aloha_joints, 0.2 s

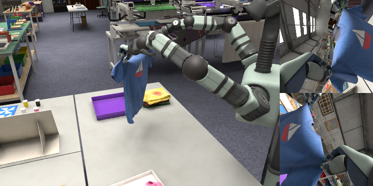R joints 144 25 39 74 19 -17 -60, 681 -159 522, 50 0 -87, 71 57 41, 0, tips 13 32 103, 14 44 104, 6 38 53, -8 36 47. L joints 133 32 66 71 39 -10 -77, 682 157 524, 51 0 -86, -71 58 -41, 0, tips 14 -32 103, 14 -46 104, 6 -37 53, -8 -36 47. Torso joints 798. Base. Camera 102 1137 893, 40 -81 -44, -90 -43 -3
[2.319, 0.550, 1.155, 1.239, 0.686, -0.175, -1.352, 0.00, 0.014, -0.032, 0.103, 0.014, -0.046, 0.104, 0.006, -0.037, 0.053, -0.008, -0.036, 0.047, 2.518, 0.428, 0.686, 1.296, 0.327, -0.288, -1.041, 0.00, 0.013, 0.032, 0.103, 0.014, 0.044, 0.104, 0.006, 0.038, 0.053, -0.008, 0.036, 0.047, 0.798, 0.000, 0.000, 0.000]

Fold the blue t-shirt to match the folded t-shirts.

[2.319, 0.549, 1.155, 1.238, 0.686, -0.175, -1.351, 0.00, 0.014, -0.043, 0.099, 0.016, -0.035, 0.099, 0.006, -0.037, 0.053, -0.008, -0.036, 0.047, 2.518, 0.428, 0.685, 1.296, 0.326, -0.289, -1.042, 0.00, 0.014, 0.043, 0.099, 0.016, 0.034, 0.100, 0.006, 0.038, 0.053, -0.008, 0.036, 0.047, 0.798, 0.000, 0.000, 0.000]
